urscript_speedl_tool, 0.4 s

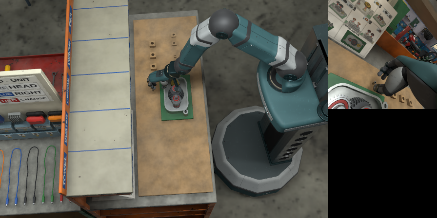R -98 1704 795, 1 100 0, -98 1 17, 24, tips 15 27 125, 24 66 125, 7 66 125. Camera 1827, -4 93 37, 100 4 0

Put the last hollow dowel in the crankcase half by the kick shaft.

speedl(in_tool([-0.042, 0.078, 0.123, -0.01, 0.02, 0.07]), a=5)
rq_move(191)
set_thumb([0.000, 0.000, 0.000])
set_index([0.000, 0.000, 0.000])
set_middle([0.000, 0.000, 0.000])
